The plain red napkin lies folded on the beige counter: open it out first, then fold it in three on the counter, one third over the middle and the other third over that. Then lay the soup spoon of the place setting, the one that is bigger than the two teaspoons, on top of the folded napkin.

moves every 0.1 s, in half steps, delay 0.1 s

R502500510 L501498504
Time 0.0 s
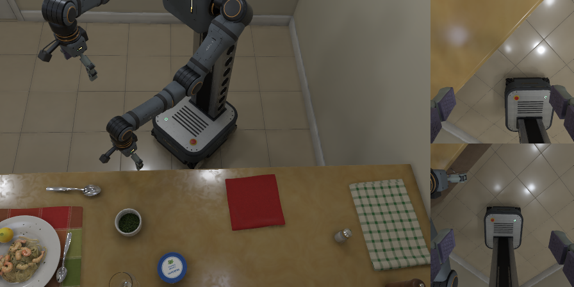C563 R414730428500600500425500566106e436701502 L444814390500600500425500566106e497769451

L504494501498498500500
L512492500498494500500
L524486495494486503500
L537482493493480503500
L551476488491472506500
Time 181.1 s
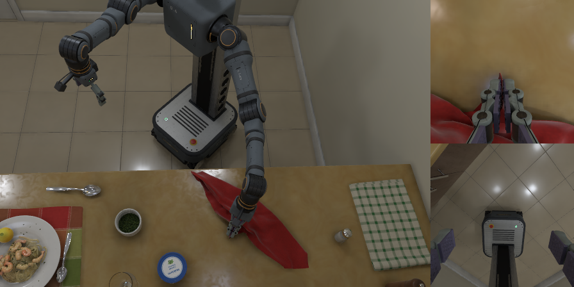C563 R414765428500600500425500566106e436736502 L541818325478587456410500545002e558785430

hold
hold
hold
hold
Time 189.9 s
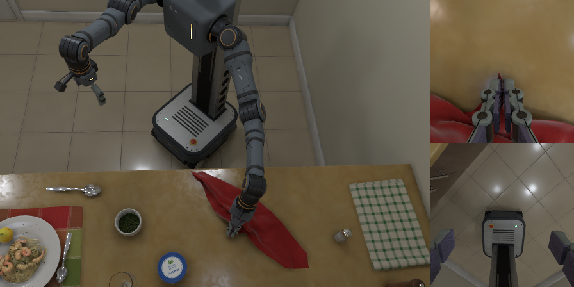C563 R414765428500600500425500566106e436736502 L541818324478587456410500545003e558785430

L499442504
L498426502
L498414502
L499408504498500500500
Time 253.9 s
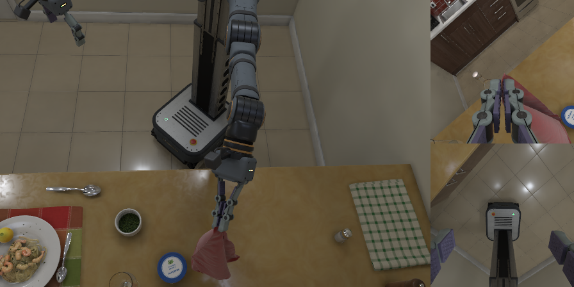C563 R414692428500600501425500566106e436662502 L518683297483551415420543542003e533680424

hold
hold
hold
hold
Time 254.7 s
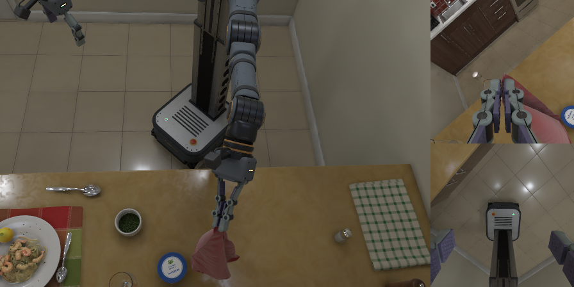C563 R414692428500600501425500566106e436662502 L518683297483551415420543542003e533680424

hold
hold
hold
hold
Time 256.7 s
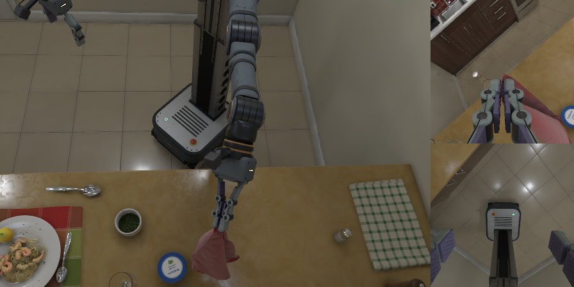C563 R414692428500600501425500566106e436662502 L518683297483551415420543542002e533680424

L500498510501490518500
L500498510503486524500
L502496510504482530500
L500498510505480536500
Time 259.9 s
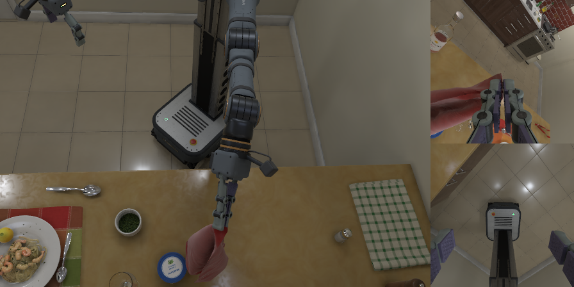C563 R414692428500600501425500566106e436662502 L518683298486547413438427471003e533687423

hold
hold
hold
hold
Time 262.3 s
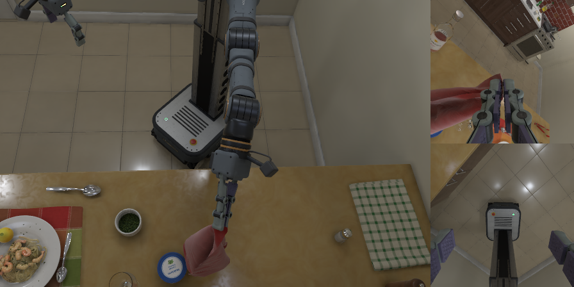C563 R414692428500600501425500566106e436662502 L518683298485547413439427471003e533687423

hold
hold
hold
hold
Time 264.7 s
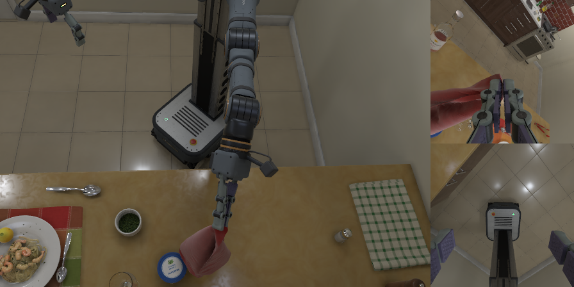C563 R414692428500600501425500566106e436662502 L518683298485547413439427471003e533687423

hold
hold
hold
hold
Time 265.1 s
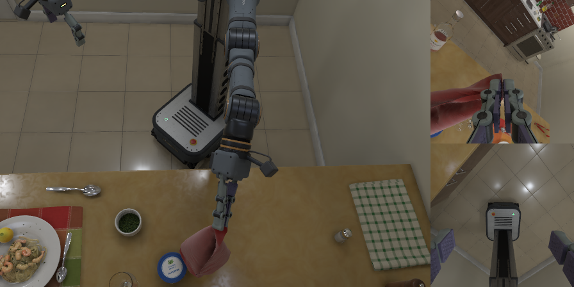C563 R414692428500600501425500566106e436662502 L518683298485547413439427471002e533687423

hold
hold
hold
hold
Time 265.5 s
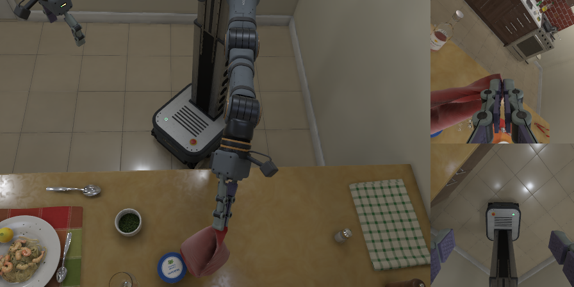C563 R414692428500600501425500566106e436662502 L518683298485547413439427471003e533687423

hold
hold
hold
hold
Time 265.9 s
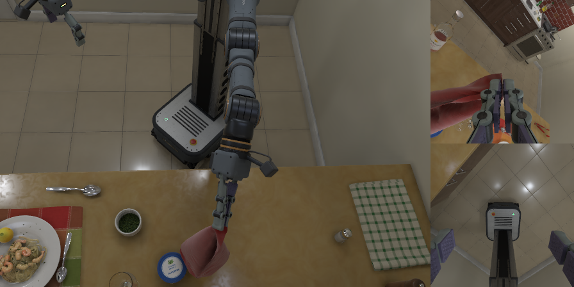C563 R414692428500600501425500566106e436662502 L518683298485547413439427471002e533687423

hold
hold
hold
hold
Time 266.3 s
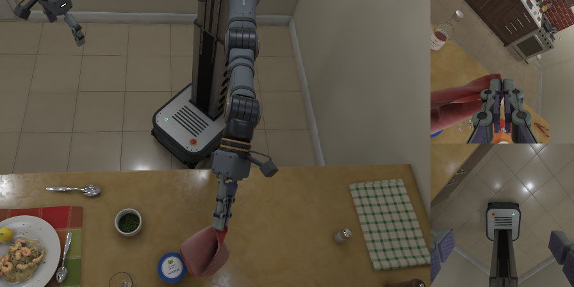C563 R414692428500600501425500566106e436662502 L518683298485547413439427470002e533687423

hold
hold
hold
hold
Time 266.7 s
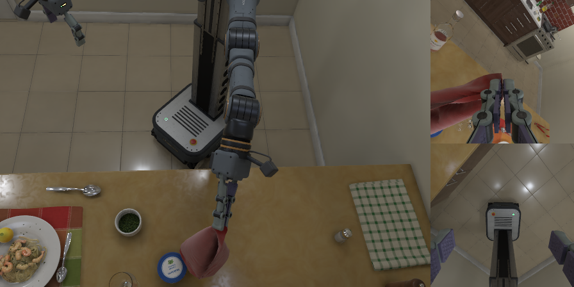C563 R414692428500600501425500566106e436662502 L518683298485547413439427471002e533687423

hold
hold
hold
hold
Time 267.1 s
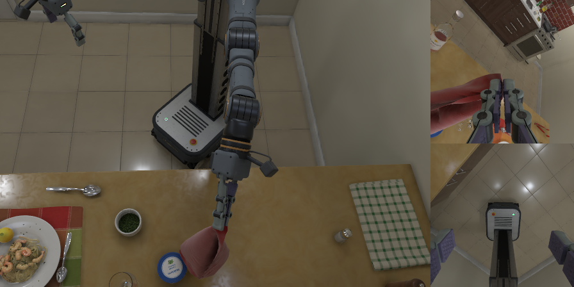C563 R414692428500600501425500566106e436662502 L518683298485547413439427471002e533687423

hold
hold
hold
hold
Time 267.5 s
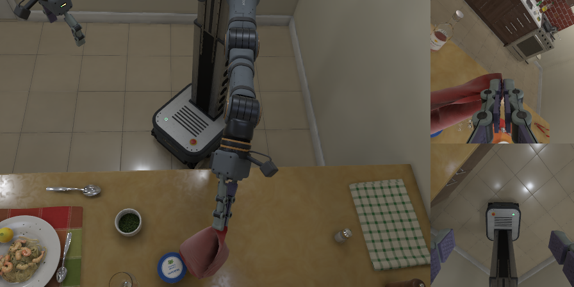C563 R414692428500600501425500566106e436662502 L518683298485547413439427471003e533687423

hold
L502496508501498504500
L502496508502494508500
L502496508503490516500
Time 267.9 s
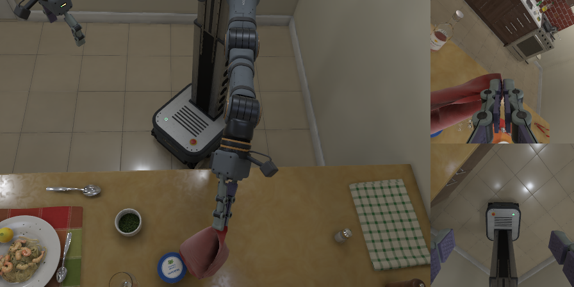C563 R414692428500600501425500566106e436662502 L518683298485547413439427470002e533687423

L500496510503486524500
L502496510504484530500
L502496510505480536500
L503498507505480538500
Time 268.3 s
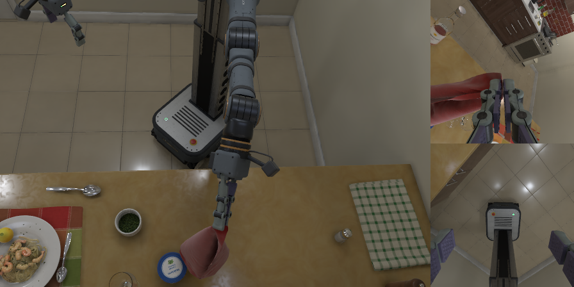C563 R414692428500600501425500566106e436662502 L518683298486547413448421466003e533687423

L502498508506478540500
L502498508506478542500
L502498508506478542500
L503498507506478542500
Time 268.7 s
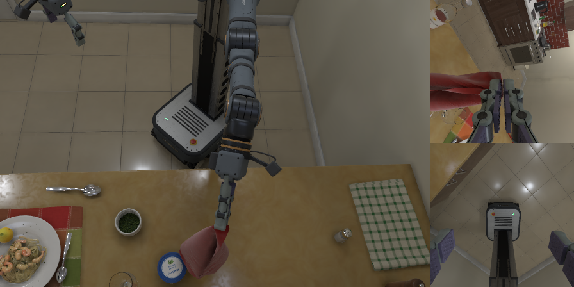C563 R414692428500600501425500566106e436662502 L519683298486547413469414459002e534687423

L503498507506478540500
L503498507506478540500
L502496508506478540500
L502496508506478542500
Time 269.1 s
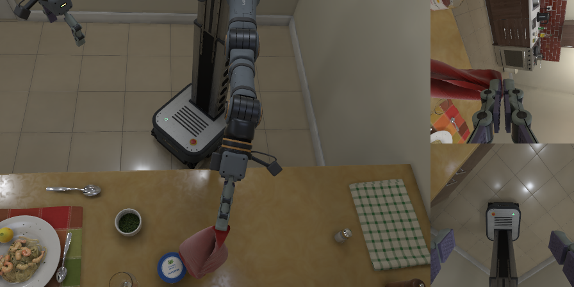C563 R414692428500600501425500566106e436662502 L519683298486547413493412453003e534687423

L502496510506478542500
L502498510508478541500
L502498510508478539500
L502496508507480535500
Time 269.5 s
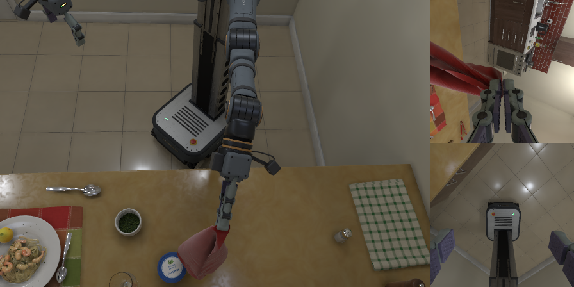C563 R414692428500600501425500566106e436662502 L519683298486547413517415451002e534688423

L502496508504482532500
L502496508503486526500
L502498508502490520500
L502498508501494514500
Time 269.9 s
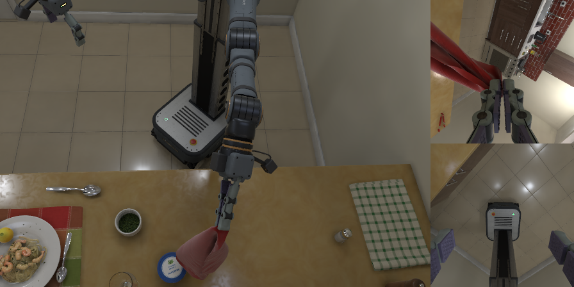C563 R414692428500600501425500566106e436662502 L519683298486547413537421451003e534687423

hold
hold
hold
hold
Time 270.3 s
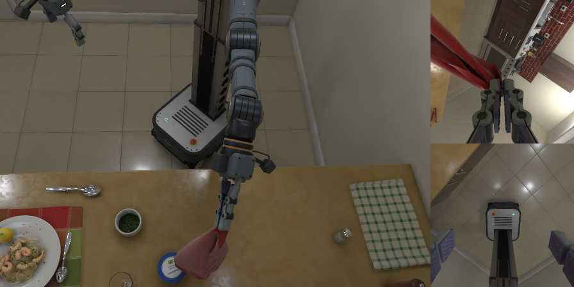C563 R414692428500600501425500566106e436662502 L519683298485547413543424451002e534688423

hold
hold
hold
L502496510
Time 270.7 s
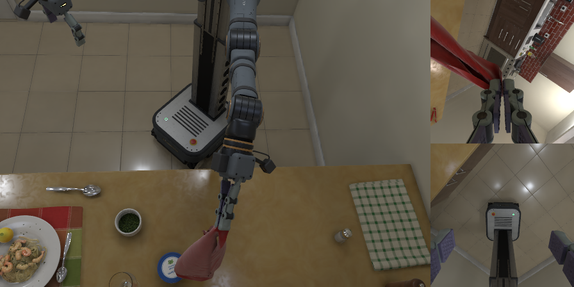C563 R414692428500600501425500566106e436662502 L519683298485547413543424452003e534688423

L502496512
hold
hold
hold
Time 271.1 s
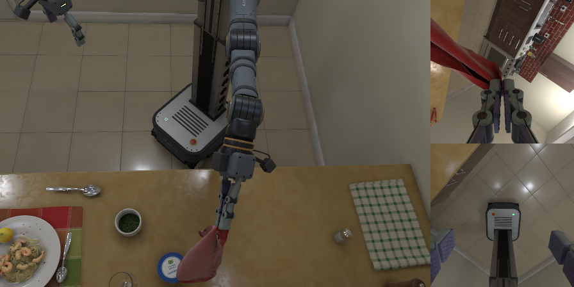C563 R414692428500600501425500566106e436662502 L520683298485547413543424452002e535689423

L500498508
hold
hold
hold
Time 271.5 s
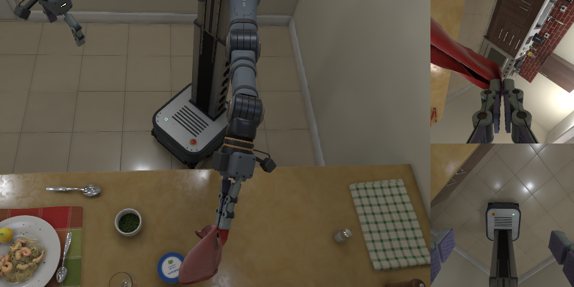C563 R414692428500600501425500566106e436662502 L520683299485547413543424452003e535689423

hold
hold
hold
hold
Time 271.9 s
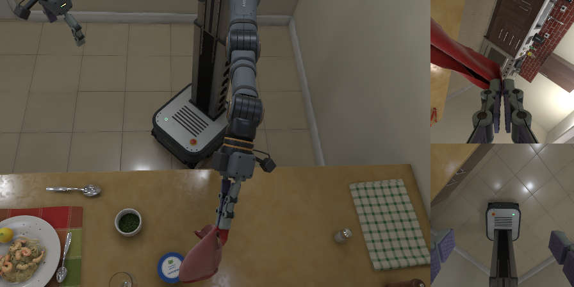C563 R414692428500600501425500566106e436662502 L520683299485547413543424452002e535689423

hold
hold
hold
hold
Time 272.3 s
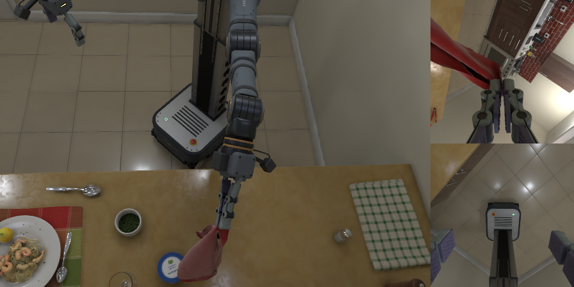C563 R414692428500600501425500566106e436662502 L520683299485547413543424452003e535689423

hold
hold
hold
hold
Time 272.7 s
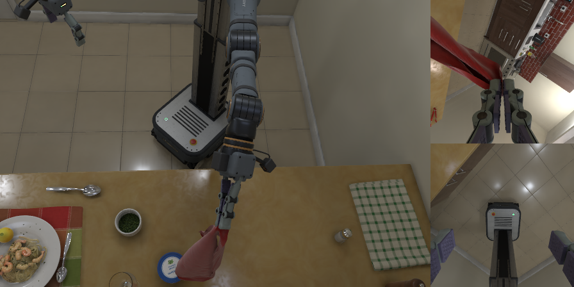C563 R414692428500600501425500566106e436662502 L520683299485547413543424452002e535689423

hold
hold
hold
hold
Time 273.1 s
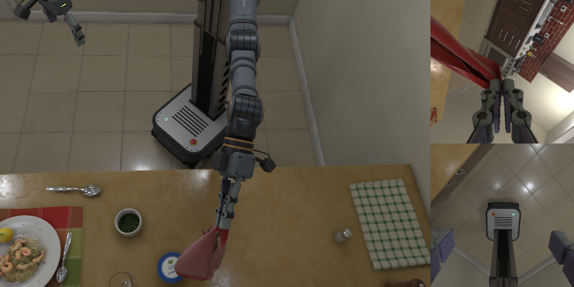C563 R414692428500600501425500566106e436662502 L520683299485547413543424452003e535689423

hold
hold
hold
hold
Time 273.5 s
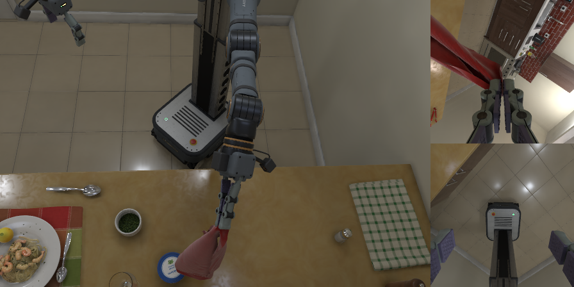C563 R414692428500600501425500566106e436662502 L520683299485547413543424452002e535689423

hold
hold
hold
hold
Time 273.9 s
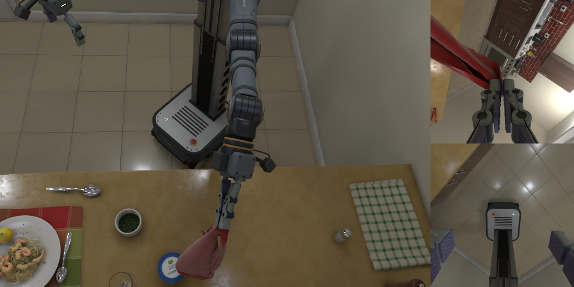C563 R414692428500600501425500566106e436662502 L520683299485547413543424452002e535689423

hold
hold
hold
hold
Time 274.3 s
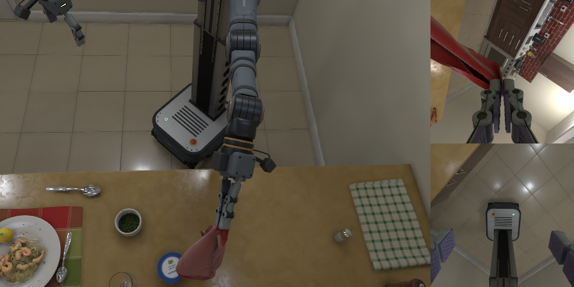C563 R414692428500600501425500566106e436662502 L520683299485547413543424452002e535689423

hold
hold
hold
hold
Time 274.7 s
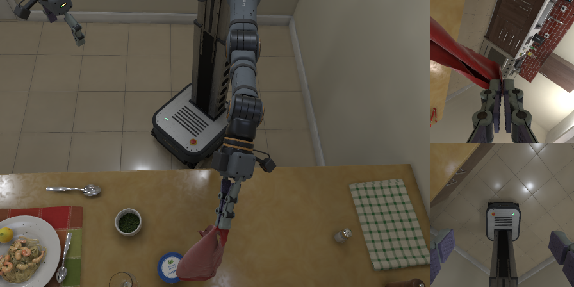C563 R414692428500600501425500566106e436662502 L520683299485547413543424452002e535689423

hold
hold
hold
hold
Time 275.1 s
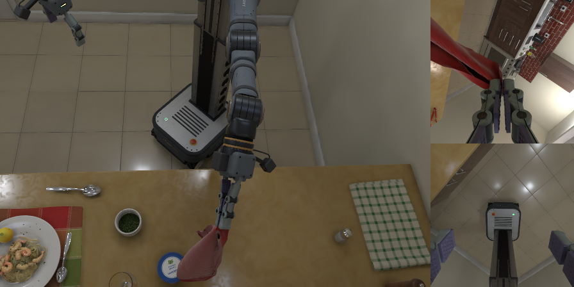C563 R414692428500600501425500566106e436662502 L520683299485547413543424452003e535689423

hold
hold
hold
hold
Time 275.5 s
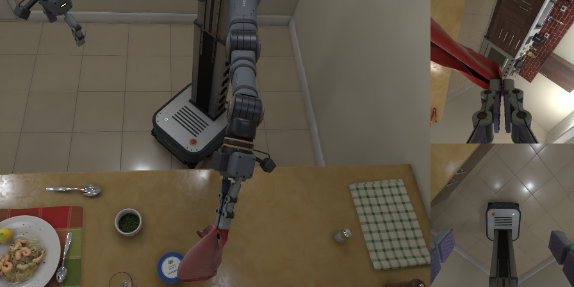C563 R414692428500600501425500566106e436662502 L520683299485547413543424452002e535689423

hold
hold
hold
hold
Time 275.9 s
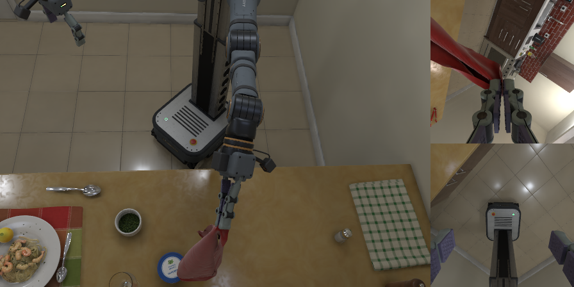C563 R414692428500600501425500566106e436662502 L520683299485547413543424452002e535689423

hold
hold
hold
hold
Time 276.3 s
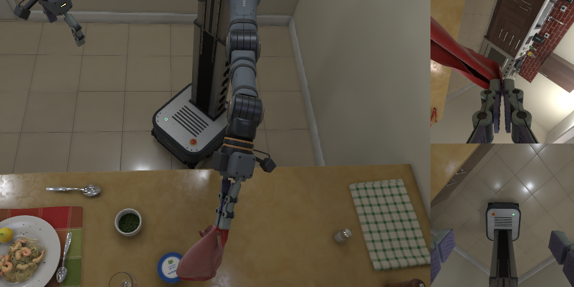C563 R414692428500600501425500566106e436662502 L520683299485547413543424452003e535689423

hold
hold
hold
hold
